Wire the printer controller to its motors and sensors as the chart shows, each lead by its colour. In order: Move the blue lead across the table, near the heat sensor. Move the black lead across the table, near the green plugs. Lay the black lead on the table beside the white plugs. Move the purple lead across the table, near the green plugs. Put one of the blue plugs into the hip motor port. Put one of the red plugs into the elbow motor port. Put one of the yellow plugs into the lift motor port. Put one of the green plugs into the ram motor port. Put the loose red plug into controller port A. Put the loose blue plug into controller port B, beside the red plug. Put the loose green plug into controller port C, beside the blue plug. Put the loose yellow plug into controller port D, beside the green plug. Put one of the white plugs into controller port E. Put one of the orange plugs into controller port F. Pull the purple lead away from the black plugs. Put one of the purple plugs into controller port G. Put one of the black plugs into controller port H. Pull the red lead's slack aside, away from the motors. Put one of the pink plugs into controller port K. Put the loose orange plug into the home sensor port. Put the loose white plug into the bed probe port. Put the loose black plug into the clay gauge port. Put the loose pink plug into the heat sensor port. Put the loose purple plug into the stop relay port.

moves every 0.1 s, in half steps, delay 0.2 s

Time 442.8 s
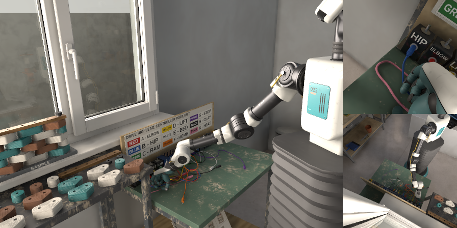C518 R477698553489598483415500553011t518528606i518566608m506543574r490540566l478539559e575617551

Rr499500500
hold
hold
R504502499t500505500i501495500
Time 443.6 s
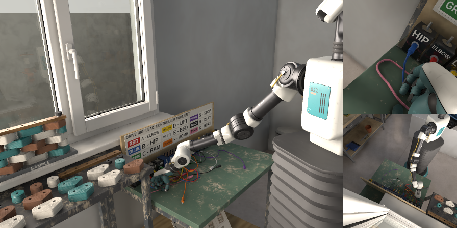C518 R476699553489598483415499553006t518532606i518564608m506543574r490540566l478539559e575617550

Rt500498500i500499499
Rt501507496i502490495m500500499r500500498l501500499
Rt502516491i504482490m500500497r500500497l501500497
Rt503522487i505478486
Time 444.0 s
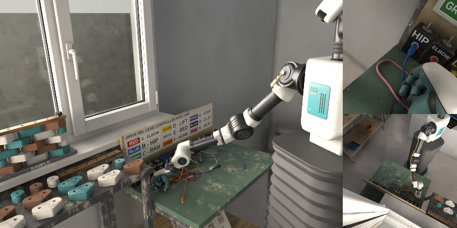C518 R476699553489598483415499553005t518533606i518562608m506543574r490540566l478539559e575617550

Rt502516491i504484490m500500497r500500497l501500497
Rt499497504i499505505m500500503r500500503l500500503
hold
R506502498t499499503
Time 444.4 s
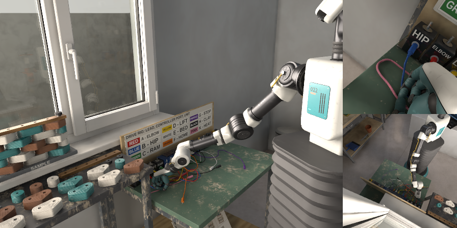C518 R476699553489598483415499553000t519542603i520553604m507543571r491540563l479539556e575617550

Rt499501502
Rt499504501
Rt500504500
Rt500504500
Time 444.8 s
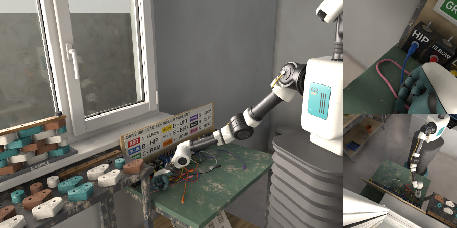C518 R476699553489598483415499553000t518541606i519556606m507543574r491540566l479539560e575617550

Rt500504500
R503498498t500504500
R502494499t501506496i500495498m500500499r499500499l500500499
R502486499t503515489i503486492m500500497r500500497l500500497
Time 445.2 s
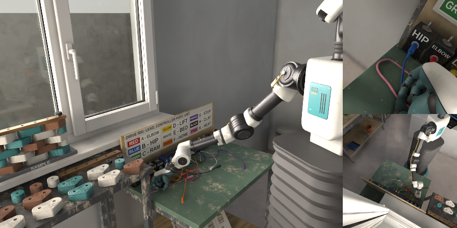C518 R477699553489598483415499553000t517543607i519557607m507543574r491540566l479539560e575617550

R502476499t505522481i505479485l501500497
R504464492t504519485i504483489m500500497r500500497
R506458485t503515488i503487492m500500497r500500497l501501497
R509464475497498500500t502511492i502490495m500500497
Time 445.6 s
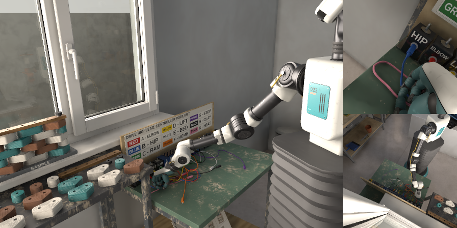C518 R477696553489598483415500553000t518545606i519555607m507543571r491540564l479539557e577617553

R511476469492498499500i502491495m500500497r500500497l500500498
R513488465489498499500m500500497r500500497l500500498
R514492466490498497500m500500497l500500498
R517494467492498499500i500491495m500500497r500501497l500501498
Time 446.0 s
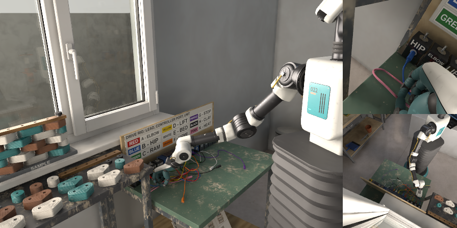C518 R478691548490597480415502552000t519545607i520554607m507543568r491540560l479540554e580617555

R517494469493498498500m500500497
R511494479494498499500m500501498l500501499
R505496491r499501499l500501499
Rm500502499
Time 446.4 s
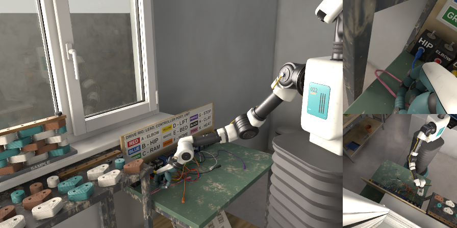C518 R481690542491596474414506551000t518545607i520554607m507543564r491541557l479541552e582619555

Rm500501499r499501499l500501499
Rr500502499
R502496496
R504494492499500498500
R509494485496500498500
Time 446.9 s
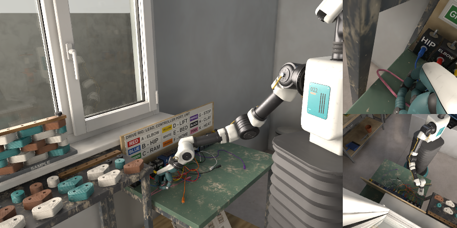C518 R481690541491596474414506551000t518545607i520554607m507545562r490543556l478542551e583619555

R516494478494500499500
R521496468493498498500
R525494460492498496500
R529494455491498495500
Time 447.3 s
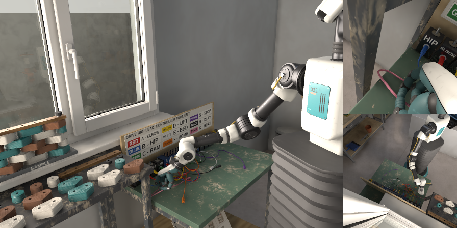C518 R484690537493595470414509550000t518545607i520554607m507545562r490543556l478542551e584619555

R529494452489498496500
R529496452489496496500
R528496451490496497500
R525494450490496497500
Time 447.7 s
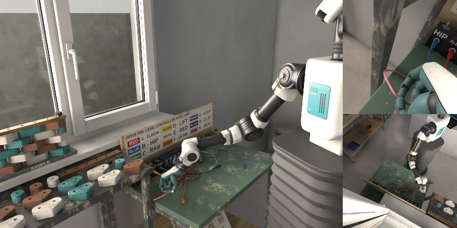C518 R489690528496593464413515548000t518545607i520554607m507545562r490543556l478542551e588621554

R525494450492496496500
R522494450492496496500
R521494448492496499500
R521492448492496499500
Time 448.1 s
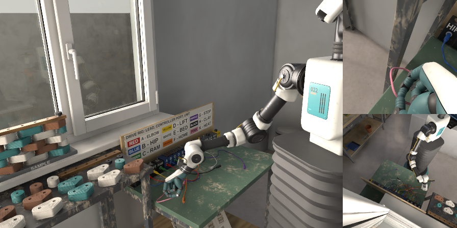C518 R494689518499591458413519545000t518545607i520554607m507545562r490543556l478542551e591624552

R520492447493494498500
R517490447493494498500
R515488448494492499500
R518486448494492499500
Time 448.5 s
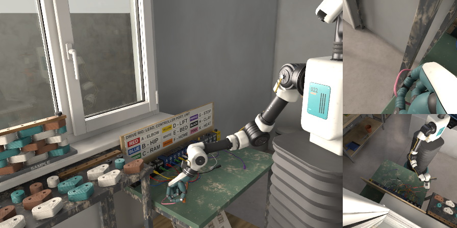C518 R498688508501589454411522541000t518545607i520554607m507545562r490543556l478542551e593626549

R519484450496492501500
R521480448496490501500
R520478451497488502500
R520474451498488504500
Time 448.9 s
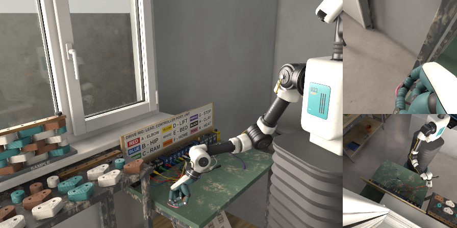C518 R501685498504587451409523535000t518545607i520554607m507545562r490543556l478542551e595628545

R520472454499488506500
R519468455501486504500
R518464458499486506500
R515462461499488506500
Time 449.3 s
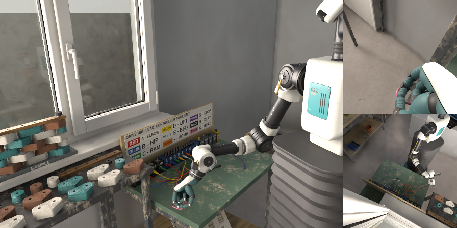C518 R505680489505587451406521527000t518545607i520554607m507545562r490543556l478542551e598630542

R513462462498488507500
R510464467499490506500t502513491i501488493
R508470474499492506500t503515489i502486491
R504474479499494506500t503516488i502484490
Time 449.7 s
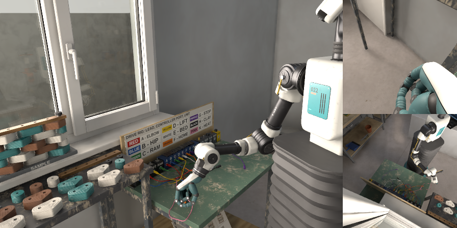C518 R508673482506587451403517519000t518545606i520554607m507545562r490543556l478542551e599631540

R502482486t504518486i502483488
R501488492t505520484i504481486
R502494496t505519484m500500499r500500499
Rt504515488i503486490m500501498r500501498l500501498
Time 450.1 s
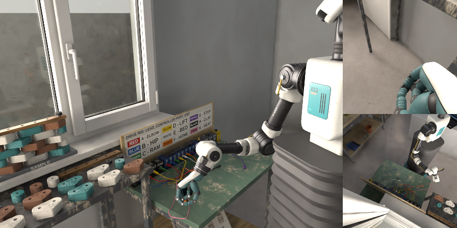C518 R508670479505587451402514516000t517546606i519554607m507545562r490543556l478542551e599632539

Rt503510491i503490493m500501497
Rt502505494i502495496r499501498
Rt502502496i502498498m500501498l500501499
R499494506t501498499i501502500m500499502r500499501l500499501
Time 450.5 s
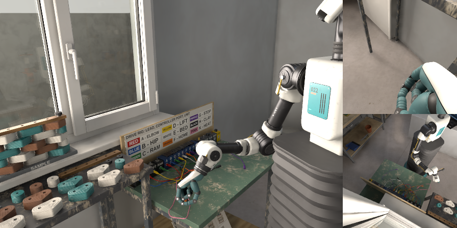C518 R508670479505587451402515516000t516545605i519554606m507546560r490544554l478543549e599632539

R498488517501498502500t500489502i499509502m500500507r500498506l501497505
R492490542506498505500t500483502i498514503m500498512r500496510l501497508
R489500567512498506500t500484502m499498511r500498511l501498507
R482512595514498505500t500491500i498506500m499499508r500499507
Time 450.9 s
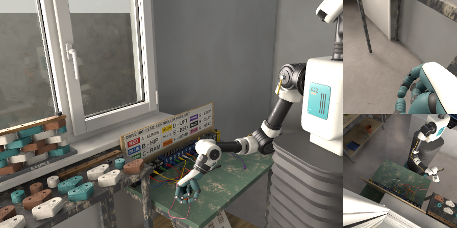C518 R507668483504588452402513516004t517535606i519562608m507545566r490541559l478540553e599630542

R479520610515500503500t500498500i499501500r500500502
R476524620517502502500m500500502r500500501l500500502
R477526621517506502500t500501500i500499500
R478526626517506502500
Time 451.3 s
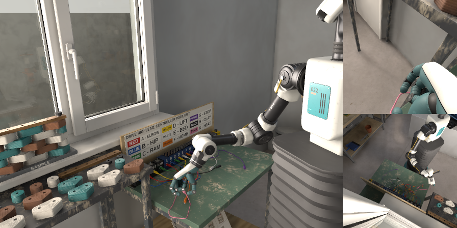C518 R503672504502592461402509516014t517527606i518568608m506544574r490540566l478540558e597623556

R481526623517508502500t500501500i500499500
R481526623517510502500i500499500
R483530622517512502500t500501500i500498499l501499501
R485530621512514503500
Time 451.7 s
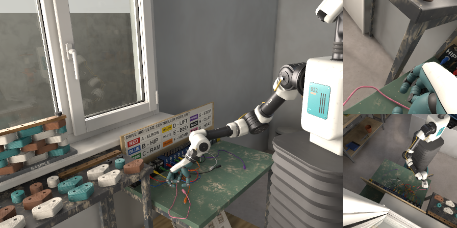C518 R499678529499596472403506522013t517527606i518567608m506544574r490540566l478540559e596615567

R488532613509516505500
R493534592506514505500
R496536566504512505500
R498532537502508503500
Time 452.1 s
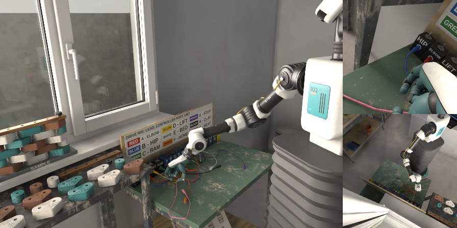C518 R496685552495597478405502532012t517528606i518566607m506544574r490540567l479539560e595611571

R501524514
R501512502
R502504499
hold
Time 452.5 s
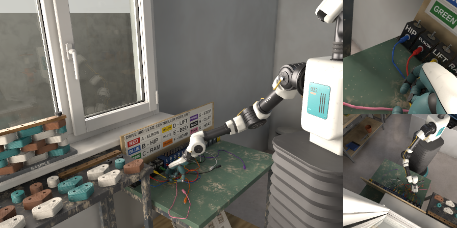C518 R496691557493598479406500535012t517528606i518566607m506544574r490540567l479539560e595613570

hold
hold
R506508498
R510522497
R509530498
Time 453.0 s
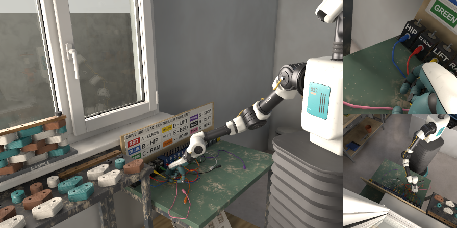C518 R496692557493598480406500535012t517528606i518566607m506544574r490540567l479539560e595613569

R503526498
R500520497
R500514497
R500508497
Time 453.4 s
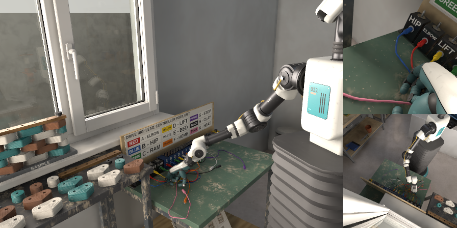C518 R497698557493598479406500535012t517528606i518566607m506544574r490540567l479539560e595616566

R502504496
hold
Rr500500499
hold
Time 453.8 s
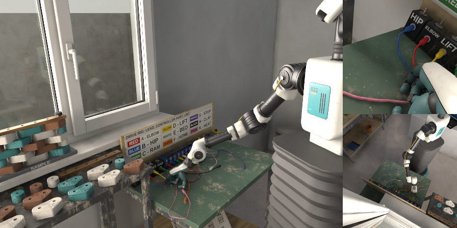C518 R497699557492598480406500535011t517528606i518566607m506544574r490540567l479539560e594617565

hold
Rt500504500i500496500
R502502499
Rt500504500i500495500
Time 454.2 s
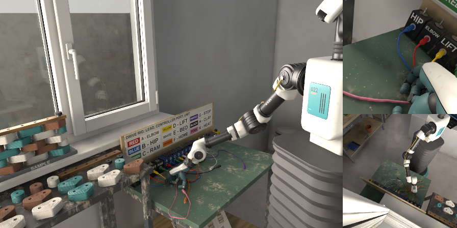C518 R497699557492598480406500535011t517529606i518565607m506544574r490540566l479539560e594617565

Ri500495500
Rt500502501
Ri501495501
Rt500497500i501495500
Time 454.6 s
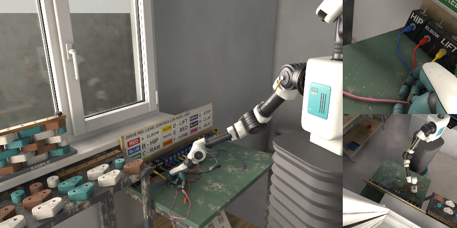C518 R496699557492598480406500535004t518533606i518559608m506543574r490540566l479539560e594617565

Ri501495500
Rt500497500i500495500
Ri500496500
R505502496500500500500i500496500
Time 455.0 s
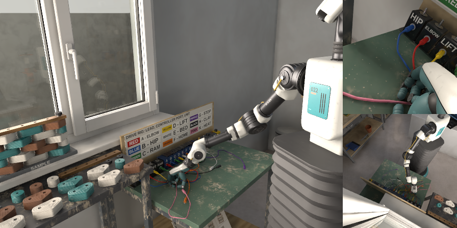C518 R496699557492598480406500535003t518531605i519553607m506543574r490540566l479539560e594617565

Ri501496499
Ri500498500
Rt501508497i502493495m500500499r500501499l500500499
Rt502518492i503486489m500500497r500500497l500500497
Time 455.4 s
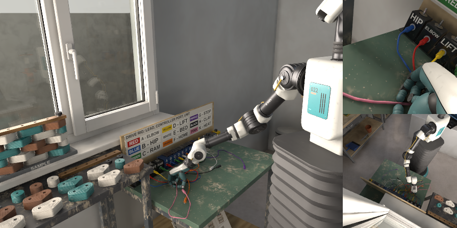C518 R496699557492598480406499535000t518531605i520549607m506543574r490540566l479539560e594617565

Rt503524488i505481484m500500497r500500497l501500497
Rt503523487i505481484m500500497r500500497
Rt503523486i505480483m500500497r500500497l501501497
Rt503523485i505479482m500500497
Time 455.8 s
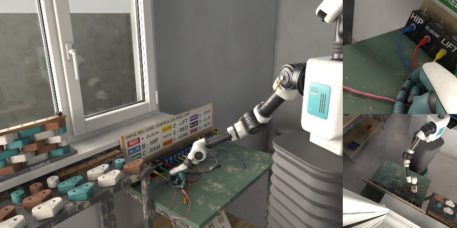C518 R496699557492598480406499535000t518535606i520548607m506543571r490540563l479539557e594617565

R505500496i505479481m500500497r500500497
R504496492t503524484m500500497l500500498
R503496485499498498500m500500497r500501497l500500498
R503494480m500500497l500500498
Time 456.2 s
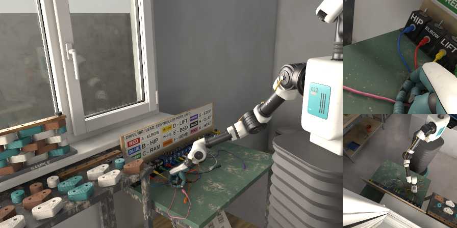C518 R496699557492598480406500535000t518536606i520548608m506544567r490540560l479540554e594617565

R503492475498496501500t503524483m500500497r500501497l500501498
R504490469498496501500m500501498
R503490468498494501500r500501498
R499490466498494501500t502520487i504482484m500501498l500501499
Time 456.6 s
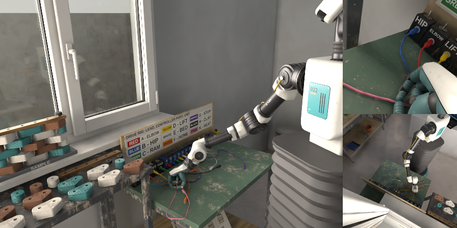C518 R497698553493597479405500533000t518536607i520548608m506544564r490541557l479541552e595617564

R500494467498494501500t502516490i504486488m500501498r500501498l500501499
R500496467497496500500t501512493i502489491
R500496467497496500500r499501499
R500496467498494501500m500500501
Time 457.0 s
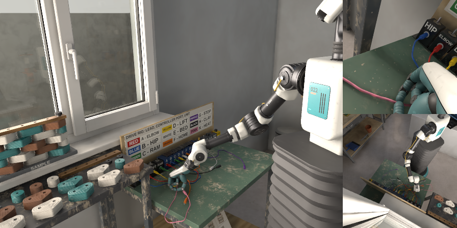C518 R497698547493597477404500529000t518536607i520548608m506545562r490542555l478542550e595618563

R500496467498494501500
R501496469498494501500i502489491
R500496470
R500498474500496500500
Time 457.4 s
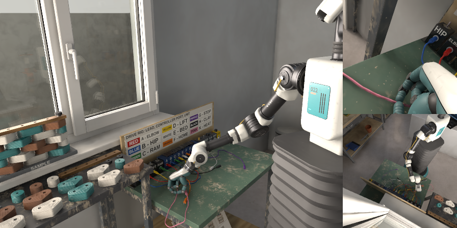C518 R497697540493597476403500525000t518536607i520548608m506545562r490543555l478542550e595620561

R501498482500496500500
R502496486
hold
hold
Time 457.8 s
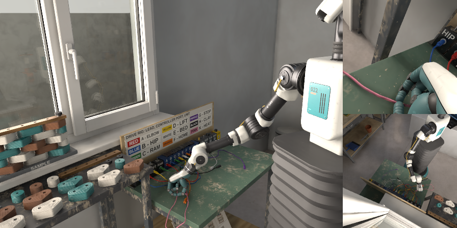C518 R496698537494597475403500523000t518536607i520548608m506545562r490543555l478542550e595621559

hold
hold
Rr500500501l500500501
Rt501507496i501496495m500500502r500499502
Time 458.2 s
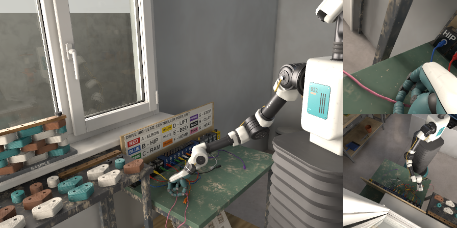C518 R497697536494597475403500523000t518536607i520548608m506545562r490543555l478542550e595621559

Rt500497500i499511499m500498506r500498506l501498505
Rt499490500i497520500m500499508r500498508l501498507
Rt499486501i497521500r500499507l501498506
Rt499490501i498513500m500500506r500499504l500499504
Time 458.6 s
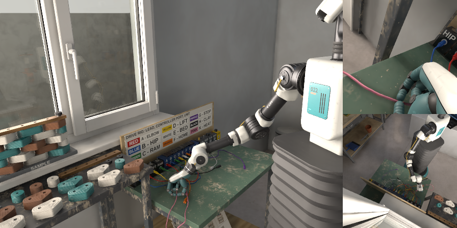C518 R497697536494597475403500523003t518533606i519558607m506544568r490541561l478540555e595621559

Rt500496500r500500502l500500502
Ri500500501r500500502
hold
hold
